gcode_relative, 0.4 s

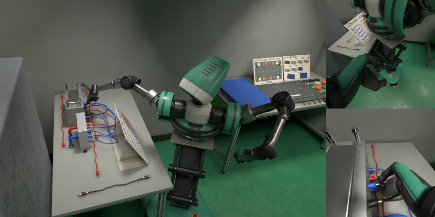R -242 -873 981, 13 -47 -88, -99 -3 -13, 3, tips 11 33 124, 24 50 126, 6 52 127, -10 42 56, -22 42 51. L 252 292 1143, -35 20 -92, 32 94 8, 29, tips 15 -25 124, 24 -69 125, 7 -68 125, -10 -40 66, -21 -39 60. Base. Camera 1289 -32 2093, -82 -12 -56, -19 98 8

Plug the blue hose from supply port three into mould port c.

T1 G91 G1 X-7.1 Y8.6 Z0.4 A0.0 B0.0 C0.0 S0.0
T2 G91 G1 X0.0 Y0.0 Z0.0 A0.0 B0.0 C0.0 S29.2
